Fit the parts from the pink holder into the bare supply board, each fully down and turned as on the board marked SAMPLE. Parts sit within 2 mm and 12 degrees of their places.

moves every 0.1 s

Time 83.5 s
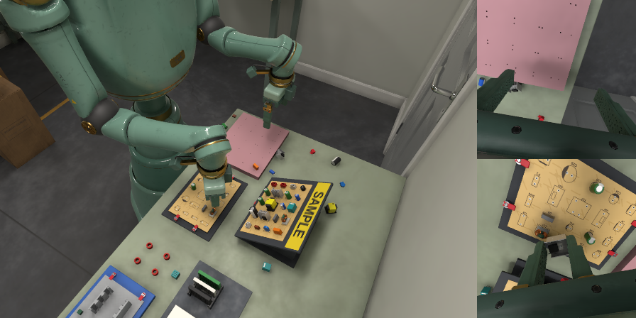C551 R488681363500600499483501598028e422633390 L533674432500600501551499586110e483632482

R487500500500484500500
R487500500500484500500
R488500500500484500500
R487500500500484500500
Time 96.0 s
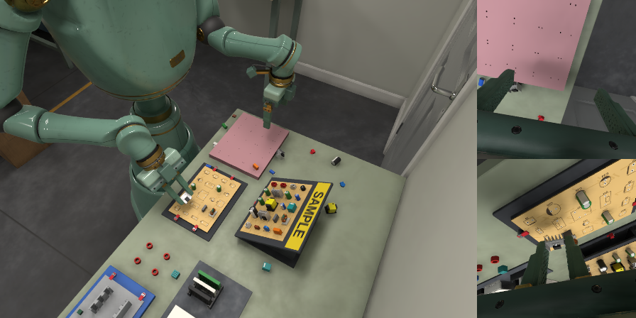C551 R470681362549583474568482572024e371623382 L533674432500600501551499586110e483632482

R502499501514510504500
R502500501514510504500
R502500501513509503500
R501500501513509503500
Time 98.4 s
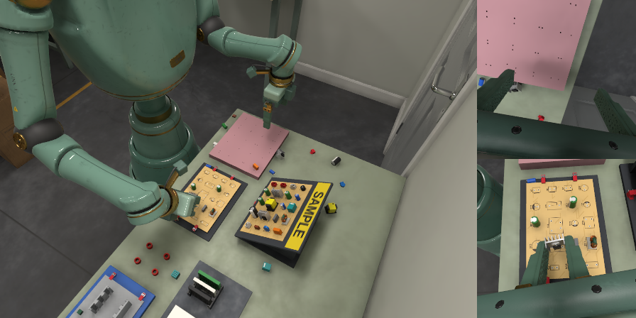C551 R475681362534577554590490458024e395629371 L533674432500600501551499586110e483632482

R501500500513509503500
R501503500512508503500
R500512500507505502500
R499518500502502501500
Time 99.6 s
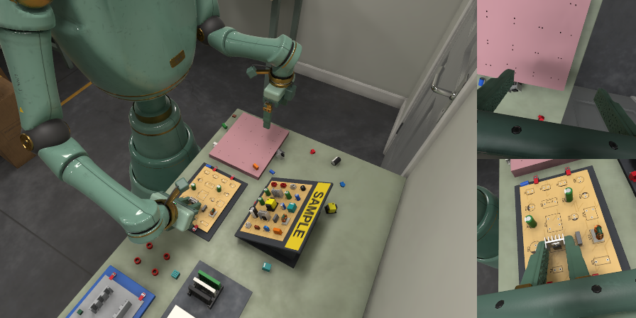C551 R475688361536571561586500449024e398630371 L533674432500600501551499586110e483632482

hold
R500500500
hold
hold
R500500501
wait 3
R500499501
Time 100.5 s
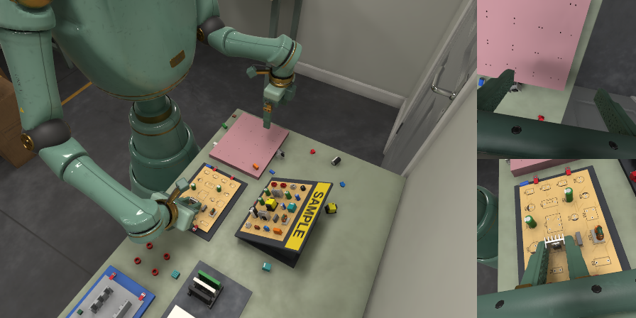C551 R475688362536571561586500449024e398630371 L533674432500600501551499586110e483632482

hold
R500501500
R499502500
hold
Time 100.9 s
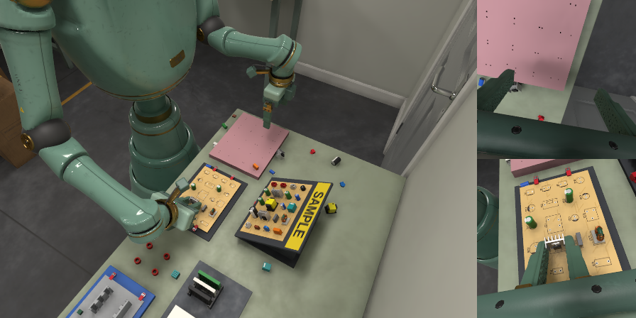C551 R475688362537570561586500449024e399630371 L533674432500600501551499586110e483632482

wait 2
R499501500
R499500500
R499499499
R500499499
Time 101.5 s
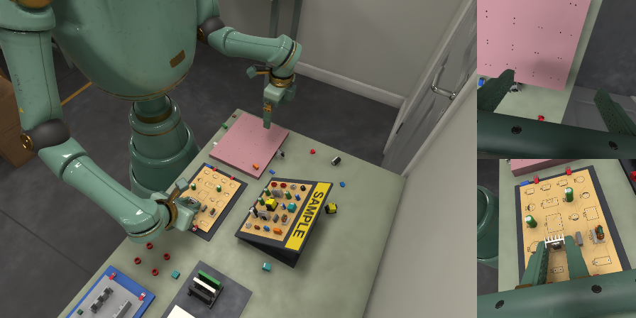C551 R474688361536571561586500449024e398630371 L533674432500600501551499586110e483632482

R500500499
R500501500
hold
hold
hold
hold
R500501501
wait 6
R500500501
hold
R500499501
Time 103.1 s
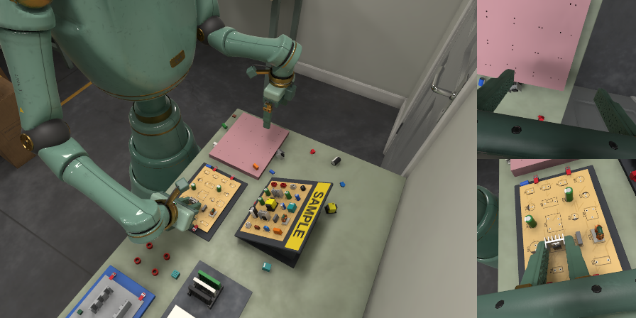C551 R475688362536571561586500449024e398630371 L533674432500600501551499586110e483632482

hold
R499499500
hold
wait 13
R501500500
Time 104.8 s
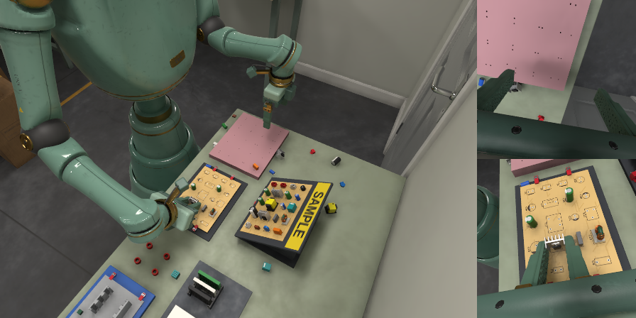C551 R474688362536571561586500449024e398629371 L533674432500600501551499586110e483632482

hold
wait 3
R500500501
R500501500
R500502500
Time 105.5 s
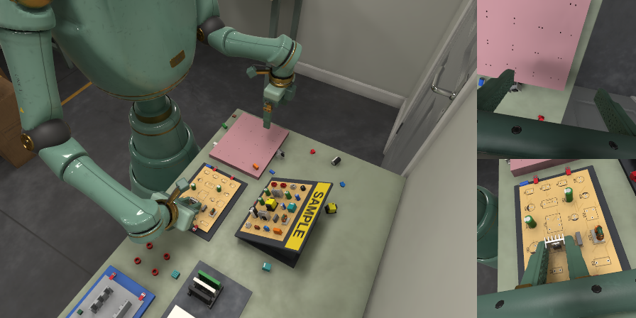C551 R475688362536571561586500449024e398630371 L533674432500600501551499586110e483632482

hold
R500501500
hold
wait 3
R499500501
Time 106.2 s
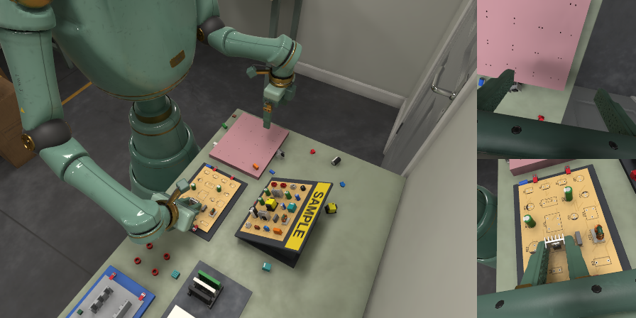C551 R475689362536571561586500449024e399630371 L533674432500600501551499586110e483632482

R499501500
R500501500
R500501500
hold
R499502500
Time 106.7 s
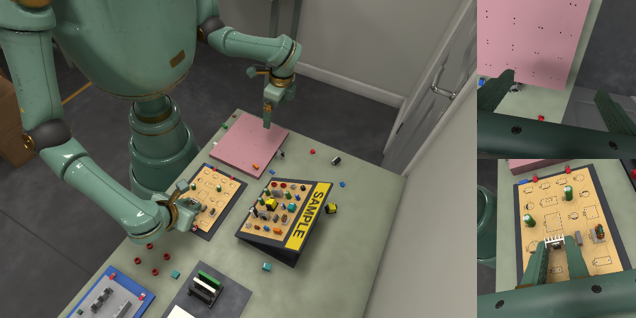C551 R475689362537570561586500449024e399630371 L533674432500600501551499586110e483632482

hold
hold
R499501500500500500514
R499500500500500500504
R500499500500500500496
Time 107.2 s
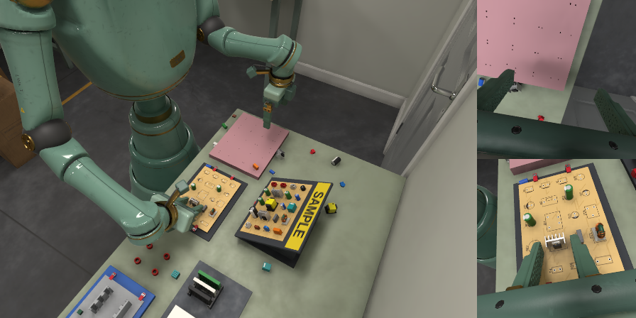C551 R474689361537570561586500449038e399630371 L533674432500600501551499586110e483632482

hold
hold
hold
R500500500500500500496
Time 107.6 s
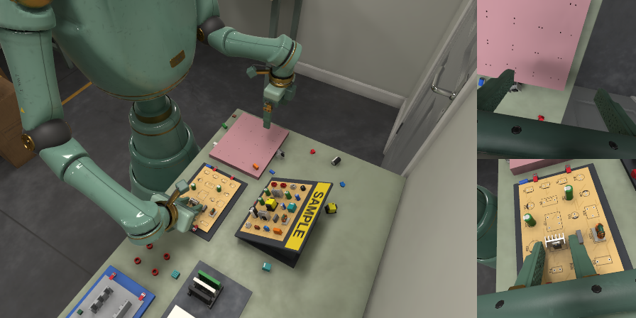C551 R475689361536570561586500449034e399630371 L533674432500600501551499586110e483632482

hold
R500499501500500500496
hold
hold
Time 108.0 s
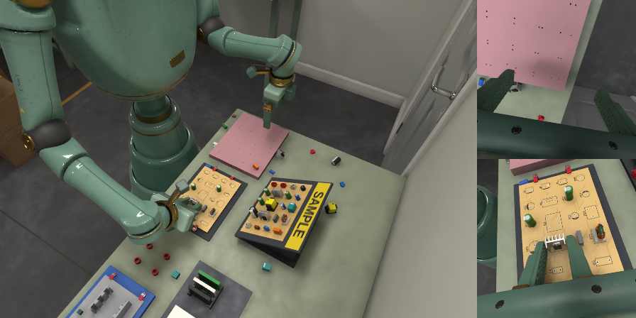C551 R475689362536570561586500449028e399630371 L533674432500600501551499586110e483632482

R499496499e499501502
R498490497e497499500
R498479497e491496495
R499471497499499500500e489495491
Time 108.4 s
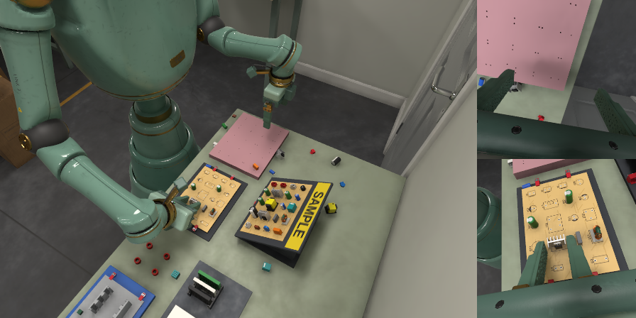C551 R474684361537570561586500448028e397629370 L533674432500600501551499586110e483632482

R502480500496494499500
R506493502492489498500
R509499502490487497500
R509500503490487497500
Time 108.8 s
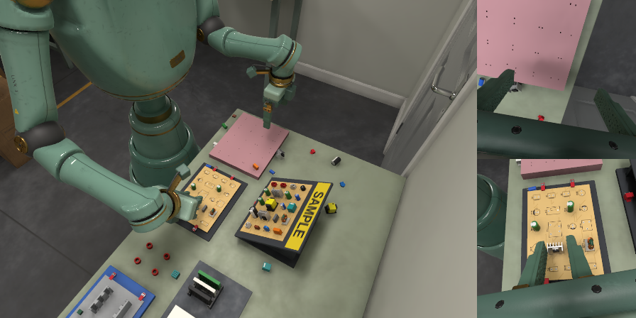C551 R476679361530576558592493461028e398628367 L533674432500600501551499586110e483632482

R509500503490487497500
R509500502489487497500
R509500502489487497500
R509499502489487497500e511501502
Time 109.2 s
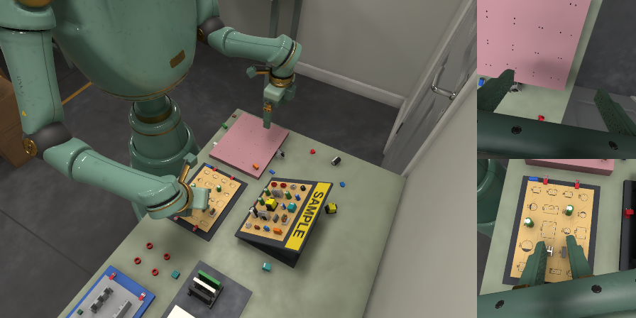C551 R480679362523583550597484482028e402628366 L533674432500600501551499586110e483632482

R509499502490487498500e511501502
R509500502490487498500e511501500
R509500502489487497500e509501501
R509499502489487497500
